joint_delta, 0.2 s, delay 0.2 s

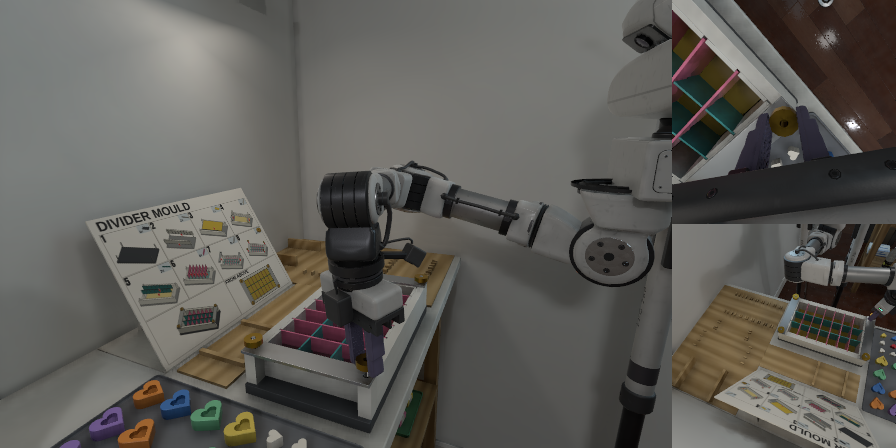R joints 12 102 -80 110 -72 99 -141, 556 298 99, -5 -9 -99, -87 49 0, 27. Torso joints 579. Base. Camera 401 711 397, 42 -88 -24, -91 -42 -3

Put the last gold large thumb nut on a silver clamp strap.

R502498497503496497501494 B500500500
